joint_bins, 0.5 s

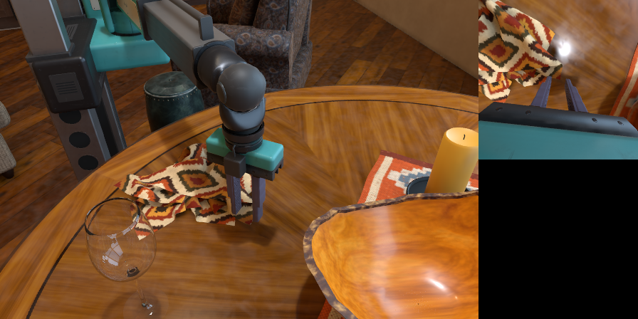R joints 75 91 317 0 -92 54, 259 -808 40, -1 1 -100, 77 -64 -1, 36. Torso joints 529. Camera 171 -1328 580, 12 78 -62, 98 -19 -5

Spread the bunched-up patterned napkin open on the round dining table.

125 121 125 127 133 131 71 128
